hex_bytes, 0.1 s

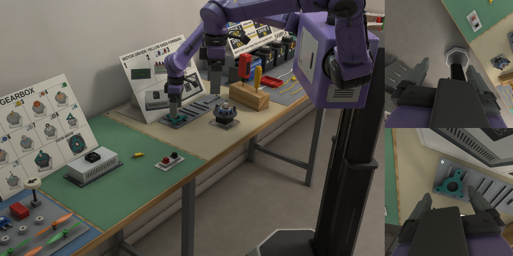R -53 833 1684, 0 100 0, 15 0 99, 92. L 73 521 1237, 0 100 0, -4 0 100, 94. Base. Camera 895, 1 48 88, 100 -2 0

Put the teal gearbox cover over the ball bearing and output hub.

801800882800800800069800800800800800800000800800800
